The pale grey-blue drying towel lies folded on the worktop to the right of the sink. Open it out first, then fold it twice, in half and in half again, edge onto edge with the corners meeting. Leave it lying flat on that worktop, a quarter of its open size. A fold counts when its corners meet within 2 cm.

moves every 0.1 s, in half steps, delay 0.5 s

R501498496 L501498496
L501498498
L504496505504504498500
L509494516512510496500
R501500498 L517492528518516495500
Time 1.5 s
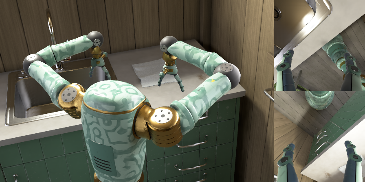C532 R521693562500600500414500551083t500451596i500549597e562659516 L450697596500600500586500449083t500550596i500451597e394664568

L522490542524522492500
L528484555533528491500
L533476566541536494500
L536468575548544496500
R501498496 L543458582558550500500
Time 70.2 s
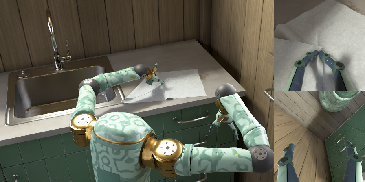C532 R564720521500600500414500551083t500450596i500549597e579701464 L515736645554566552570500428000t500504599i500494599e437707590

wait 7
Lt500486492i500520489
Lt500498497i500507495
Lt500511498i500492498
Lt500514498i500488498
Lt500515499i500485499
Lt500507500i500491500
Lt500502500
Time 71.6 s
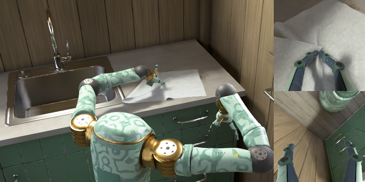C532 R564720521500600500414500551083t500450596i500549597e579701464 L515737645554566552570500428000t500504598i500494599e437706590

hold
hold
L497500498504500505500t500507500i500493500
L496502499509500508500t500510500i500490500
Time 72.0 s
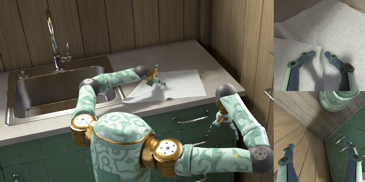C532 R564720521500600500414500551083t500450596i500549597e579701464 L515737645554566552570500428020t500517596i500486597e437706590

L496500502
L494500501
L493502503t500504500
L493502503t500503500
L493502503
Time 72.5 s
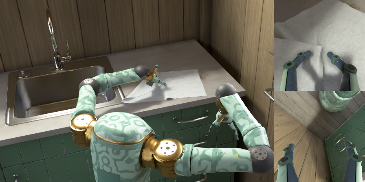C532 R564720521500600500414500551083t500450596i500549597e579701464 L515737645553566553570502428028t500520596i500481597e438706590

L493502503498500499500t500501500
hold
L494498501t500499500
L493490503498500499500t500498500
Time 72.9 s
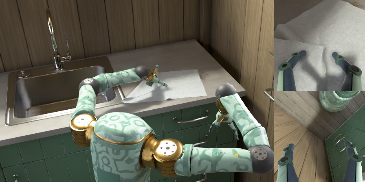C532 R564720521500600500414500551083t500450596i500549597e579701464 L515737646552565555569505428045t500528596i500472597e438706590

L492478504497500498500t500497500
L492472504495500497500
L492474504496500495500
L494482501
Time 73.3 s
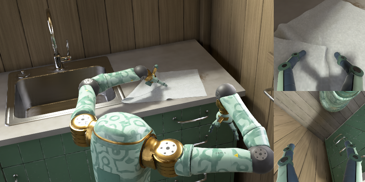C532 R564721521500600500414500551083t500450596i500549597e579701464 L514737646553565554569504428049t500531596i500472597e437706590

hold
hold
hold
L498502496
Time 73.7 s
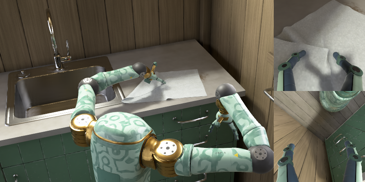C532 R564720521500600500414500551083t500450596i500549597e579701464 L513733648554566552570500428046t500529596i500472597e437705589

L498506496
L498508496
L499510497502500501500
L501510496
L499510494
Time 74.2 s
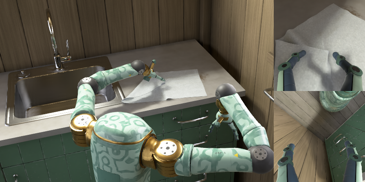C532 R564720521500600500414500551083t500450596i500549597e579701464 L512732648554566552570500428046t500529596i500472597e436704589

L499510494
L498510496
L498510496
L497508498
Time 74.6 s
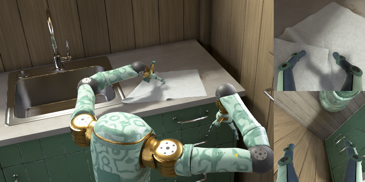C532 R564720521500600500414500551083t500450596i500549597e579701464 L512734648554566553570500428046t500529596i500472597e436705589

L498508499
L498508499
L499510497499500502500
L498500499500500500500
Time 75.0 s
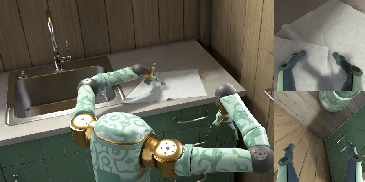C532 R564720521500600500414500551083t500450596i500549597e579701464 L513736647554566553569500428046t500529596i500472597e436706589

hold
hold
hold
hold
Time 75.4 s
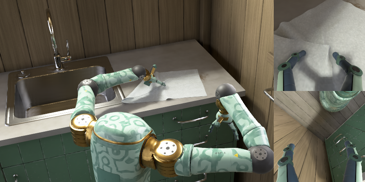C532 R564720520500600500414500551083t500450596i500549597e579701464 L513737647554565553569501428046t500528596i500472597e436707590

hold
L497500498499500502500t500502500i500499500
L497500498498498503500t500515500i500486500
L496500499499498504500t500519499i500482499
L494500501t500519498i500481498
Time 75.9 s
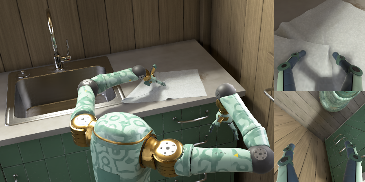C532 R564720521500600500414500551083t500450596i500549597e579702464 L513737647554565553569501428046t500528596i500472597e436707590

L496500502t500514497i500486497
L496500502t500507498i500495499
L494500501t500502499i500503501
L493498503t500499500i500506501
L493498503t500493502i500505502
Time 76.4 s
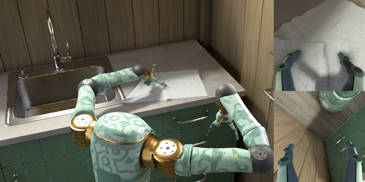C532 R564720521500600500414500551083t500450596i500549597e579701464 L512737647552567553570502429071t500541596i500460597e436707590

L493498503t500486504i500511503
L493500503t500482503i500517503
L493500503t500482502i500519502
Li500515501
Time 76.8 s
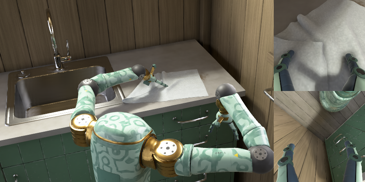C532 R564720521500600500414500551083t500450596i500549597e579701464 L511738648552567553570502429083t500551594i500454596e436707590

Li500508500
Lt500495499i500501499
hold
Lt500492499i500502498
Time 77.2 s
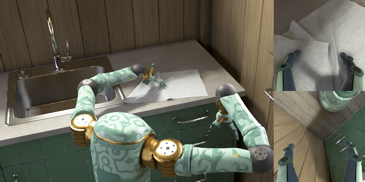C532 R564720521500600500414500551083t500450596i500549597e579701464 L511737649553566553570502429064t500540597i500465599e436707590

Lt500494499i500501498
hold
Lt500495499i500501499
Lt500496500
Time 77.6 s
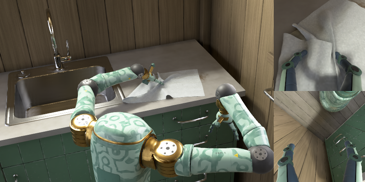C532 R564721521500600500414500551083t500450596i500549597e579701464 L510737649553566553570502429045t500530597i500474598e436707590

L496494499t500497500
L497480498t500501501i500498501
L501464496t500506500i500495500
L507456490498500499500t500507500i500495500
L510464490t500505500i500496500
L504482493
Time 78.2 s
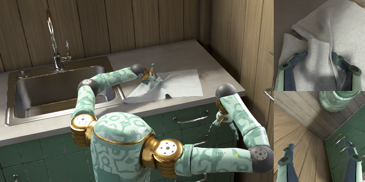C532 R564720521500600500414500551083t500450596i500549597e579702464 L510737649552567553570502429038t500525596i500475596e436707590

hold
hold
hold
hold
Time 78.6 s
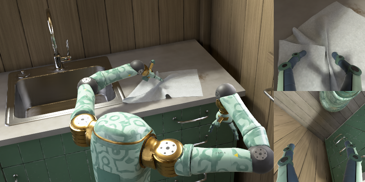C532 R564720521500600500414500551083t500450596i500549597e579701464 L511730649553567553570501429047t500529596i500471597e437703589

L520502482
L541506465
L550508459
L550508459
L550508459
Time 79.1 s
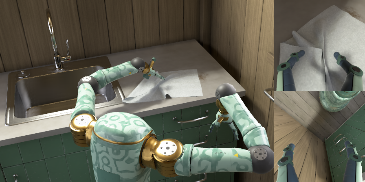C532 R564720521500600500414500551083t500450596i500549597e579701464 L512729648553567552570501429050t500531596i500470597e437703589

L546510461
L531514472
L516520484
L506522492
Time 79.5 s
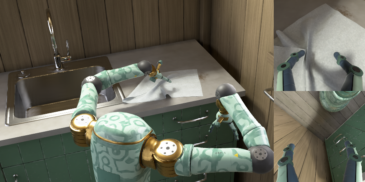C532 R564720521500600500414500551083t500450596i500549597e579701464 L520731642552567553570501429050t500531596i500470597e440703590

L501522496
L504514493499498497500
L508502491499494497500
L514502490500492500500
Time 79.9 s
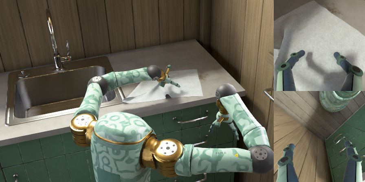C532 R564721521500600500414500551083t500450596i500549597e579701464 L529734635552567552570501429050t500531596i500470597e447704589

L515502488500492500500i500503500
L515502488500492500500i500504500
L512498489499492502500t500502500
L507482493i500504500
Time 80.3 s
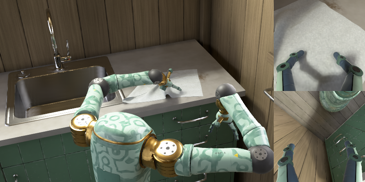C532 R564720521500600500414500551083t500450596i500549597e579701464 L530737634553566553571500430052t500530596i500468597e448706589

L497464501t500503500i500503500
L475464515501502498500t500501500i500500501
L458478530501504498500i500499500
L449488536500506500500t500499500
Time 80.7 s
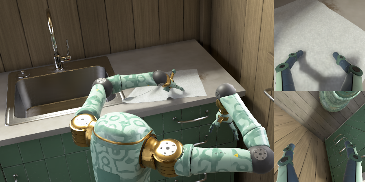C532 R564720521500600500414500551083t500450596i500549597e579701464 L533737632549566556575500434050t500529596i500468596e451706589

L448492537500506500500e469496503
L448492537500506500500
L448492537500506500500
L447492539500506500500
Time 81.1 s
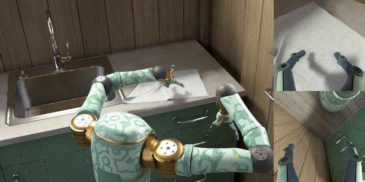C532 R564721521500600500414500551083t500450596i500549597e579701464 L531732634549567556575500434050t500531596i500471597e451703589

L450492534500506500500
L469494520
L487496505
hold
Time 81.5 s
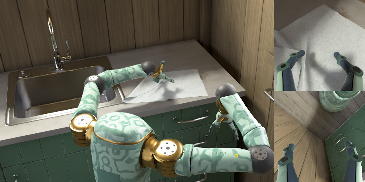C532 R564720521500600500414500551083t500450596i500549597e579702464 L521730642551567554572500431050t500531596i500470597e443703589

L499498497
Lt500495500i500506500
L498502499t500488500i500512500
L497506501500502500500i500512500
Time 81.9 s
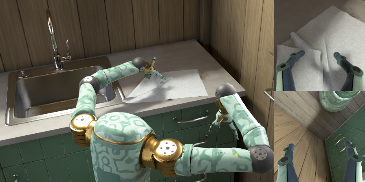C532 R564720521500600500414500551083t500450596i500549597e579702464 L513729649553567552570500429050t500530596i500470597e438703589

L497508501t500493500i500507500
L500506500t500495499i500509498
L500506500500502500500t500496500i500504500
L498506499t500496499i500505499
L498506499t500498501i500500501
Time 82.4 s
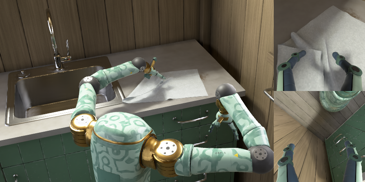C532 R564720521500600500414500551083t500450596i500549597e579702464 L513729649553567552570500429041t500526596i500474597e438704589

L497506501t500497499i500505499
L497508501500502500500t500501500i500500501
L500508500t500501500i500499500
L500506500500502500500i500498501
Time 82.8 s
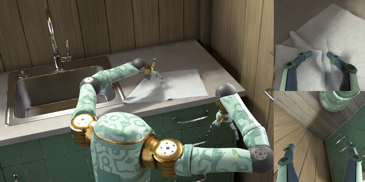C532 R564720521500600500414500551083t500450596i500549597e579702464 L513731649554567551569500428022t500517596i500484596e439705590

L497504501
hold
hold
hold
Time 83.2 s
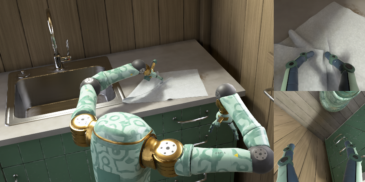C532 R564720521500600500414500551083t500450596i500549597e579702464 L513733650554567551568500427016t500514596i500487596e439705590

L501504496
L501508496
L499508497
L498508496
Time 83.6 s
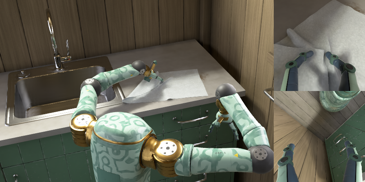C532 R564720521500600500414500551083t500450596i500549597e579702464 L513734650554567550568500426020t500516596i500485597e439706590

hold
hold
hold
hold
L498498499t500496500i500505500
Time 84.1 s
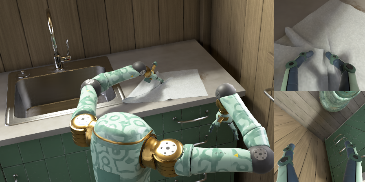C532 R564720521500600500414500551083t500450596i500549597e579702464 L513736650554567550568500426020t500516596i500485597e439707590

hold
Lt500496500i500505500
Lt500496500i500506500
Lt500496500i500506500
Lt500496500i500506500
Lt500496500i500506499
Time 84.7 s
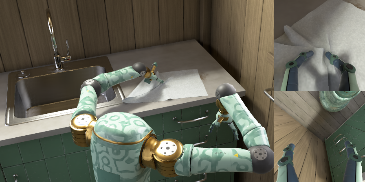C532 R564720521500600500414500551083t500450596i500549597e579702464 L513737650554567550568500426019t500515596i500486597e439707590

Lt500496500i500506499
Lt500495500i500506500
Lt500495500
Lt500494500i500507499
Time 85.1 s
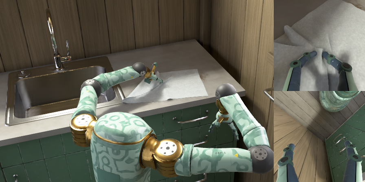C532 R564720521500600500414500551083t500450596i500549597e579702464 L513737650554567550568500426007t500510596i500492597e439707590

Lt500492499
Lt500495498i500507497
Lt500490495i500515493
Lt500486492i500522488
Lt500483491i500524486
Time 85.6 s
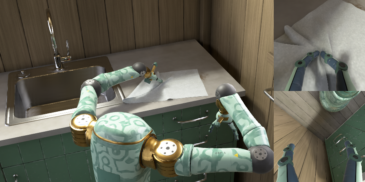C532 R564720521500600500414500551083t500450596i500549597e579702464 L513737650554567550568500426000t500507598i500496599e439707590

hold
L496488499
L493478500t500484491
L493472500
L493474500
L493482500
hold
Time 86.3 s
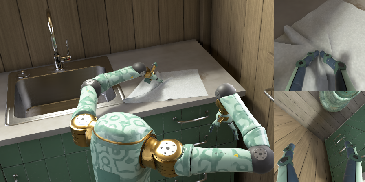C532 R564720521500600500414500551083t500450596i500549597e579702464 L513736650554567550568500426000t500506598i500496599e439707590

hold
L499500497
L497496498499500497500
L485482504492492490500
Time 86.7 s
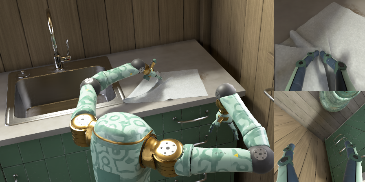C532 R564720521500600500414500551083t500450596i500549597e579702464 L512732650554567550568500426000t500506598i500496599e439705590

L471468511483482482500
L464462514480478477500
L464464514480478477500
L464466514481478475500
L465470512481478475500
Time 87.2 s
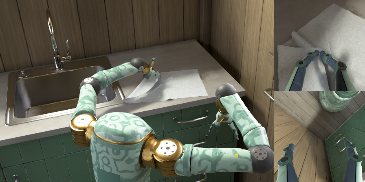C532 R564720521500600500414500551083t500450596i500549597e579702464 L512731651555567550568500426000t500506598i500496599e438705590

L465476512480478477500
L464478514480478477500
L464482514481478478500
L465488512481478478500
